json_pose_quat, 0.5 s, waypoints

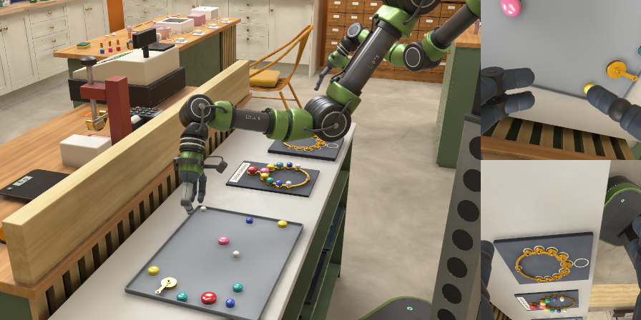R 700 -229 993, -14 22 -97, -84 -54 0, 126, tips 0 -75 146, 12 74 147, -12 74 147. L 247 772 975, 0 0 -100, -68 73 0, 44, tips 0 31 130, 12 -30 131, -12 -30 131. Base. Camera -712 1380 1608, 72 -57 -41, -62 -79 0
{"right": {"position": [0.700, -0.229, 0.993], "rotation": [0.061, -0.871, 0.474, 0.115], "gripper": 0.126, "thumb": [0.000, -0.075, 0.146], "index": [0.012, 0.074, 0.147], "middle": [-0.012, 0.074, 0.147]}, "left": {"position": [0.247, 0.772, 0.975], "rotation": [0.000, 0.367, -0.930, 0.002], "gripper": 0.044, "thumb": [0.000, 0.031, 0.130], "index": [0.012, -0.030, 0.131], "middle": [-0.012, -0.030, 0.131]}, "base": [0.000, 0.000, 0.000]}

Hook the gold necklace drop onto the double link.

{"right": {"rotation": [0.062, -0.871, 0.474, 0.116]}, "left": {"position": [0.197, 0.887, 0.994], "rotation": [-0.002, 0.494, -0.869, 0.000], "middle": [-0.012, -0.029, 0.131]}}
